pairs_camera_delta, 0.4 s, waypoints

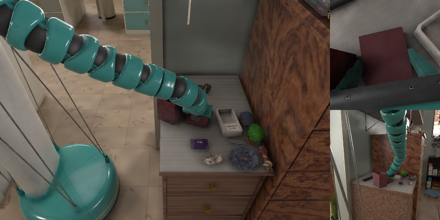R 146 18 1036, 18 23 96, 95 21 -23, 90. Camera 1406, -1 -73 -69

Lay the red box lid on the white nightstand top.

position x=+1 y=+3 z=+2 rotation rx=-0.4 ry=+0.1 rz=-0.1 grip=+15
